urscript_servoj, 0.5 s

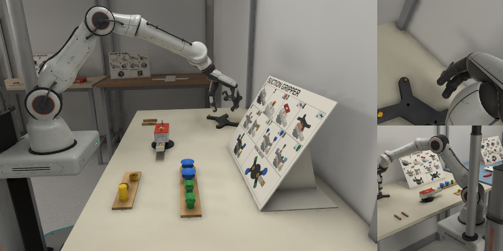R joints -21 33 81 -21 34 10, 767 265 927, 0 0 -100, 98 19 0, 75, tips 22 24 177, 33 132 178, 9 109 178, -14 57 94, -30 55 84. Torso joints 455. Base. Camera 559 -977 1253, 3 95 -31, 100 -4 -2
servoj([-0.3616, 0.5778, 1.4128, -0.3665, 0.5986, 0.1722])
rq_move(114)
set_thumb([0.022, 0.024, 0.177])
set_index([0.033, 0.132, 0.178])
set_middle([0.009, 0.109, 0.178])
set_ring([-0.014, 0.057, 0.094])
set_little([-0.030, 0.055, 0.084])
set_torso([0.455])
set_base([0.000, 0.000, 0.0000])

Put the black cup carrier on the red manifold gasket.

servoj([-0.3699, 0.6141, 1.4388, -0.3915, 0.5325, 0.2457])
rq_move(135)
set_index([0.033, 0.110, 0.178])
set_ring([-0.014, 0.057, 0.093])
set_base([0.000, 0.000, -0.0001])
